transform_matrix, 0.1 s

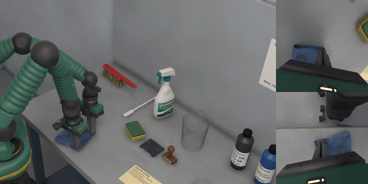R 374 -199 897, 8 2 -100, -20 98 0, 4. L 479 -176 905, -7 -12 -99, 20 -97 10, 4. Base. Camera -319 -1213 2130, 58 55 -61, 72 -70 5
right matrix: -0.976 -0.202 0.077 0.374 -0.201 0.979 0.016 -0.199 -0.079 0.000 -0.997 0.897; gripper: 0.004
left matrix: 0.977 0.202 -0.068 0.479 0.193 -0.974 -0.119 -0.176 -0.090 0.103 -0.991 0.905; gripper: 0.004
base: 0.000 0.000 0.000

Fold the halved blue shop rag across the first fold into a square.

right matrix: -0.977 -0.202 0.075 0.373 -0.201 0.979 0.016 -0.199 -0.077 0.001 -0.997 0.896; gripper: 0.007
left matrix: 0.977 0.203 -0.066 0.480 0.194 -0.974 -0.118 -0.178 -0.089 0.103 -0.991 0.901; gripper: 0.014
